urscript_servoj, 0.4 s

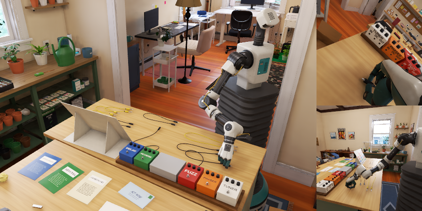R joints -8 36 98 3 -67 60, 392 -492 1, 0 0 -100, 67 -74 0, 0, tips 18 34 106, 19 56 108, 7 44 65, -10 41 58, -21 41 53. Torso joints 430. Base. Camera 1301 -1359 1051, -79 38 -48, 43 90 0
servoj([-0.1361, 0.6197, 1.7061, 0.0591, -1.1723, 1.0394])
rq_move(254)
set_thumb([0.018, 0.034, 0.106])
set_index([0.019, 0.056, 0.108])
set_middle([0.007, 0.044, 0.065])
set_ring([-0.010, 0.041, 0.058])
set_little([-0.021, 0.041, 0.053])
set_torso([0.430])
set_base([0.000, 0.000, 0.0000])

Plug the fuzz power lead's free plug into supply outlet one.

servoj([-0.1480, 0.6601, 1.7607, 0.0917, -1.2162, 1.0572])
rq_move(255)
set_thumb([0.019, 0.041, 0.103])
set_index([0.021, 0.048, 0.104])
set_middle([0.007, 0.045, 0.064])
set_ring([-0.011, 0.042, 0.056])
set_little([-0.022, 0.042, 0.051])
